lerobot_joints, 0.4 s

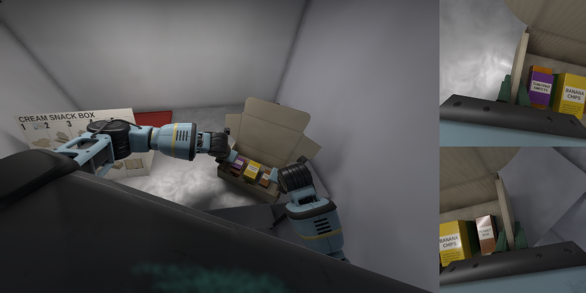R joints 33 9 -33 107 0 -99 44, 471 -133 40, 41 -9 -91, -20 -98 0, 10. L joints 80 31 -92 98 43 -67 65, 520 112 41, 42 -8 -90, -20 -98 0, 11. Torso joints 485. Base. Head 18 50. Camera 128 24 604, 61 20 -76, 31 -95 0
{"right_j1.pos": 32.7, "right_j2.pos": 8.9, "right_j3.pos": -32.9, "right_j4.pos": 107.0, "right_j5.pos": -0.4, "right_j6.pos": -99.3, "right_j7.pos": 44.2, "right_grip.pos": 9, "left_j1.pos": 80.3, "left_j2.pos": 31.3, "left_j3.pos": -91.8, "left_j4.pos": 98.0, "left_j5.pos": 43.5, "left_j6.pos": -66.6, "left_j7.pos": 64.8, "left_grip.pos": 10, "t1.pos": 485.5, "forward.pos": 0.0, "left.pos": 0.0, "turn_left.pos": 0.0, "pan.pos": 17.9, "tilt.pos": 49.9}

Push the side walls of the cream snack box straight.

{"right_j1.pos": 32.7, "right_j2.pos": 8.9, "right_j3.pos": -32.9, "right_j4.pos": 107.0, "right_j5.pos": -0.4, "right_j6.pos": -99.3, "right_j7.pos": 44.2, "right_grip.pos": 6, "left_j1.pos": 80.4, "left_j2.pos": 31.3, "left_j3.pos": -91.7, "left_j4.pos": 97.7, "left_j5.pos": 43.9, "left_j6.pos": -66.4, "left_j7.pos": 64.4, "left_grip.pos": 6, "t1.pos": 485.5, "forward.pos": 0.0, "left.pos": 0.1, "turn_left.pos": 0.0, "pan.pos": 17.8, "tilt.pos": 49.9}
